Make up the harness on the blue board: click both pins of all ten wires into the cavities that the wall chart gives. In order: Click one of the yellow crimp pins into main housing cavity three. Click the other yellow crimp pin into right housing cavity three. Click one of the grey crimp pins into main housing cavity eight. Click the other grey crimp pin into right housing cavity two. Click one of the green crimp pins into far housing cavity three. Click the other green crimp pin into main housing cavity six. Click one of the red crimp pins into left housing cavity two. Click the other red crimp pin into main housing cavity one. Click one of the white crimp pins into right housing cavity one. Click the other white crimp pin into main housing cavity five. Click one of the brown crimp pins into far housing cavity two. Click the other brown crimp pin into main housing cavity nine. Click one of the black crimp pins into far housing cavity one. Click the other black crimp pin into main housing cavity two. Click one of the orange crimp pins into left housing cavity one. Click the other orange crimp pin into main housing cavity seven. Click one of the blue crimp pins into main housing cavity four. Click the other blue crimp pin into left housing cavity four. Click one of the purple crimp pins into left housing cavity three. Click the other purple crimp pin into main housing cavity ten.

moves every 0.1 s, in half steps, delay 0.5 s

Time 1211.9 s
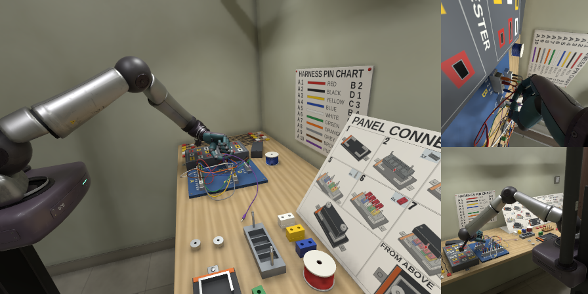C521 R494582435515558420598500519000t517537607i519553609m507545562r490543555l478542551e438494403

hold
hold
hold
hold
hold
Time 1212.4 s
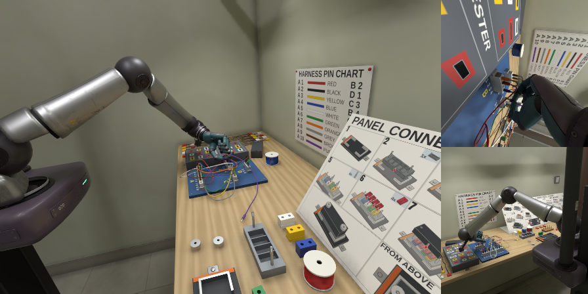C521 R494582435515558420598500519000t517538607i519553609m507545563r490543555l478542551e438495403

hold
hold
hold
hold
hold
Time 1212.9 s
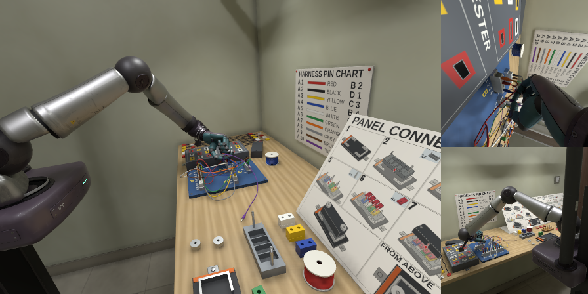C521 R494582435515558420598500519000t517538607i519553609m507545563r490543555l478542551e438495403

hold
hold
hold
hold
hold
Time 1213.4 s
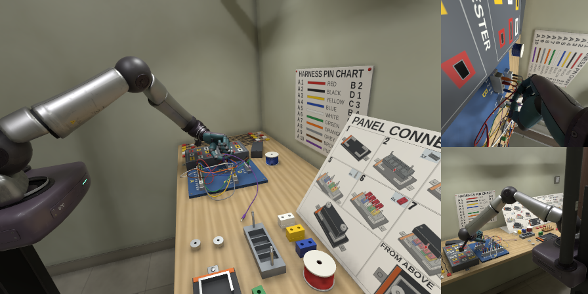C521 R494582435515558420598500519000t517538607i519553609m507545563r490543555l478542551e438495403

hold
hold
hold
hold
hold
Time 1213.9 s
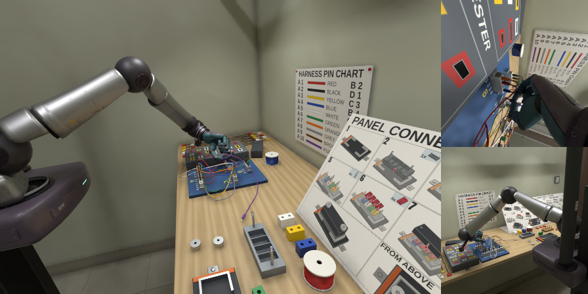C521 R494582435515558420598500519000t517538607i519553609m507545563r490543555l478542551e438495403

hold
hold
hold
hold
R499506516
